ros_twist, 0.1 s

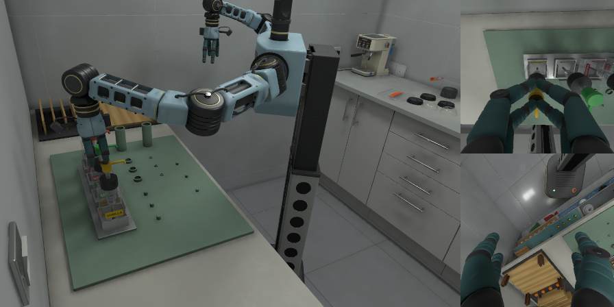R 339 -332 347, 0 0 -100, 0 100 0, 112, tips 19 -66 131, 19 66 131, -19 66 131, -19 -66 131. L 506 473 242, -6 -2 -100, 55 -83 -2, 0, tips 19 6 131, 19 -7 131, -19 -7 130, -19 6 130. Base. Camera 78 1253 736, 8 -87 -48, -99 -12 6

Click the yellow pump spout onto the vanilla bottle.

right_twist: {linear: {x: 0.004, y: 0.006, z: 0.000}, angular: {x: 0.00, y: 0.00, z: 0.00}}
right_gripper: {position: 0.112}
right_thumb: {thumb_x: 0.000, thumb_y: 0.000, thumb_z: 0.000}
right_index: {index_x: 0.000, index_y: 0.000, index_z: 0.000}
right_middle: {middle_x: 0.000, middle_y: 0.000, middle_z: 0.000}
right_ring: {ring_x: 0.000, ring_y: 0.000, ring_z: 0.000}
left_twist: {linear: {x: 0.001, y: 0.003, z: 0.073}, angular: {x: 0.00, y: 0.00, z: 0.00}}
left_gripper: {position: 0.000}
left_thumb: {thumb_x: 0.000, thumb_y: 0.000, thumb_z: 0.000}
left_index: {index_x: 0.000, index_y: 0.000, index_z: 0.000}
left_middle: {middle_x: 0.000, middle_y: 0.000, middle_z: 0.000}
left_ring: {ring_x: 0.000, ring_y: 0.000, ring_z: 0.000}
cmd_vel: {linear: {x: 0.000, y: 0.000}, angular: {z: 0.00}}
